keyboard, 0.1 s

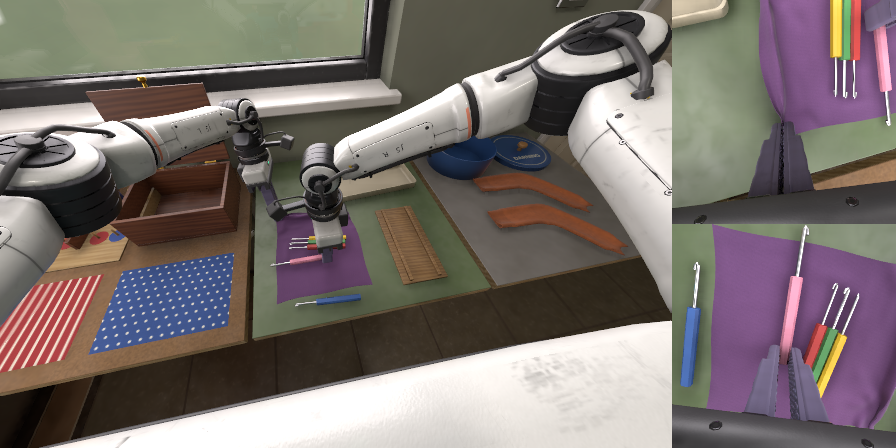R -24 479 280, 0 100 0, -20 0 98, 12. L -161 474 401, 14 97 -19, 15 -21 -97, 2. Base. Head -10 52. Camera 498, 0 79 62, 100 0 0

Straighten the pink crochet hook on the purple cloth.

R> w1 x4 L> x2
